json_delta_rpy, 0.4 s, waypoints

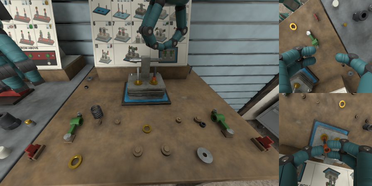R 423 -158 182, -3 4 -100, -10 99 5, 4, tips 0 -11 129, 12 10 130, -12 10 130. L 409 149 145, 0 0 -100, 76 65 0, 36, tips 0 27 129, 12 -25 131, -12 -26 131. Base. Head -17 40. Camera 189 -25 252, 73 -23 -64, -29 -96 0

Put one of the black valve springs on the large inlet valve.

{"right": {"position": {"x": 35.2, "y": 48.8, "z": -26.6}, "rotation": {"roll": 0.2, "pitch": -0.3, "yaw": 0.1}, "grip": 0.00, "thumb": {"thumb_x": 0.0, "thumb_y": 5.1, "thumb_z": -2.2}, "index": {"index_x": 0.0, "index_y": -5.8, "index_z": -3.8}, "middle": {"middle_x": 0.0, "middle_y": -4.0, "middle_z": -2.0}}, "left": {"position": {"x": -2.8, "y": -82.8, "z": -48.7}, "rotation": {"roll": -0.1, "pitch": -0.1, "yaw": -0.1}, "grip": 0.29, "thumb": {"thumb_x": 0.0, "thumb_y": -0.1, "thumb_z": 0.0}, "index": {"index_x": 0.0, "index_y": -0.1, "index_z": -0.1}, "middle": {"middle_x": 0.0, "middle_y": -0.1, "middle_z": -0.1}}, "base": {"forward": 0.0, "left": -0.2, "turn_left": 0.0}, "head": {"pan": 0.1, "tilt": 0.0}}
